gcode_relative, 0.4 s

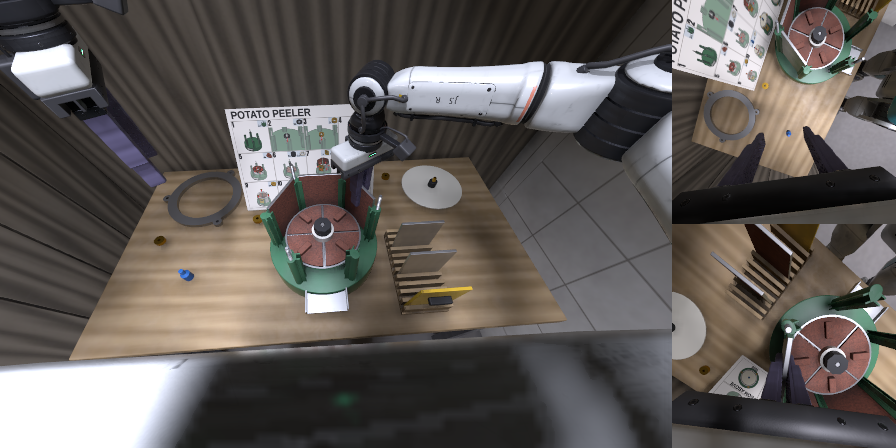R 502 -78 171, 0 0 -100, -51 86 0, 7. L 451 293 344, 0 0 -100, -86 -51 0, 70. Base. Head -3 56. Camera 142 -3 599, 56 -3 -83, -5 -100 0

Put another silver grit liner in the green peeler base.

T1 G91 G1 X0.1 Y1.1 Z-9.4 A0.0 B0.0 C0.0 S21.8
